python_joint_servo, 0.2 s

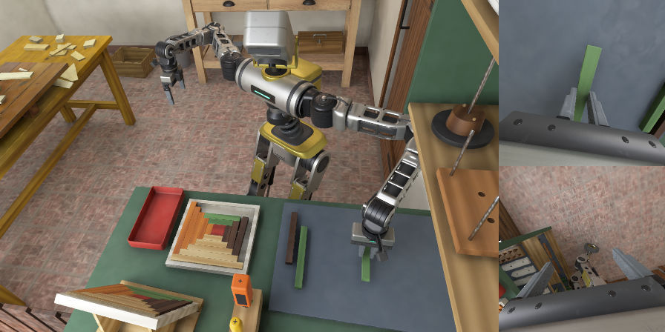R joints 90 120 -76 131 -81 100 -108, 198 -453 175, 0 0 -100, -87 -50 0, 110. L joints 81 109 -93 104 -90 77 27, 251 554 64, 0 0 -100, 53 -85 0, 21. Torso joints 430. Base. Camera 828 750 1049, -44 -53 -72, -71 70 -8
right.servo_j([1.569, 2.095, -1.330, 2.282, -1.413, 1.754, -1.891])
right.gripper.move(0.110)
left.servo_j([1.412, 1.906, -1.631, 1.821, -1.573, 1.353, 0.474])
left.gripper.move(0.021)
torso.move(0.430)
base.move(0.000, 0.000, 0.000)

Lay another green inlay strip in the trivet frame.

right.servo_j([1.569, 2.095, -1.332, 2.281, -1.413, 1.752, -1.892])
left.servo_j([1.453, 1.867, -1.635, 1.947, -1.604, 1.392, 0.495])
left.gripper.move(0.012)
